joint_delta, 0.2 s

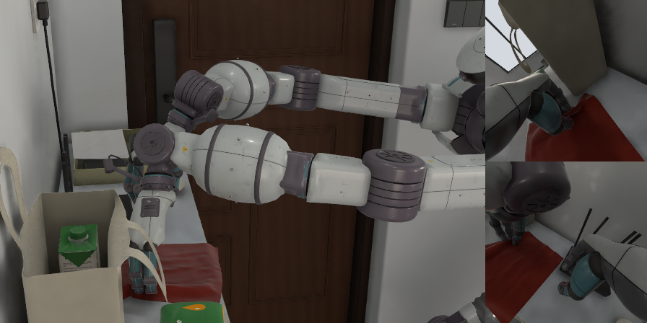R joints 131 19 -82 68 -106 68 -133, 967 47 1042, -3 18 -98, 99 14 -1, 30, tips 21 33 153, 30 83 154, 6 83 155. L joints 132 18 -94 45 60 -103 103, 1009 273 985, 3 -1 -100, -14 -99 1, 16, tips 22 -39 154, 30 -76 155, 6 -76 155. Torso joints 312. Camera 1044 1404 1679, -18 -91 -37, -98 19 1

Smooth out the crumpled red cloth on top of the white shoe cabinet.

R500500500500500500500501t500500500i500499500m500500500 L499501500501499501501499t500500500i500499500m500500500
